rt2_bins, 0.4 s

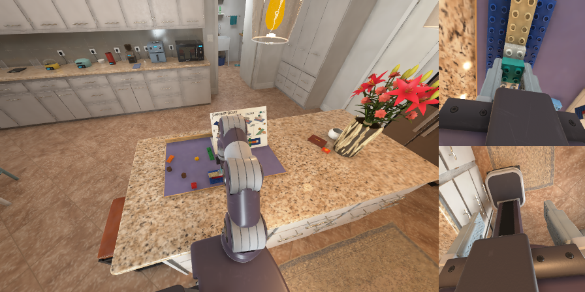R 329 -115 1221, 0 0 -100, 0 -100 0, 94. L 115 603 996, 0 0 -100, 2 100 0, 31. Base. Head 76 45. Camera -41 80 1743, 17 69 -70, 97 -24 0

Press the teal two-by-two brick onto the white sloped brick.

0 128 127 128 128 128 128 0 128 126 121 128 128 128 199 128 128 128 128 128
